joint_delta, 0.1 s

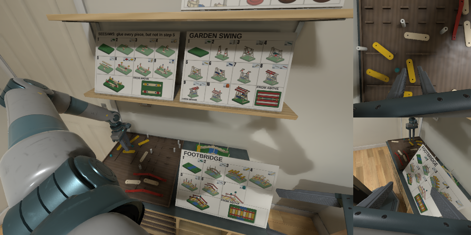R joints 52 44 -41 142 -88 78 -4, 393 -60 344, -1 71 -71, 100 1 0, 113. L joints 21 99 -66 93 -70 41 -66, 330 702 65, 9 -11 -99, -78 -63 0, 33. Torso joints 827. Base. Head 42 36. Camera 119 61 747, 60 54 -59, 67 -74 0

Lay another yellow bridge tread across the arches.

L497495497482505497504500 B500500500
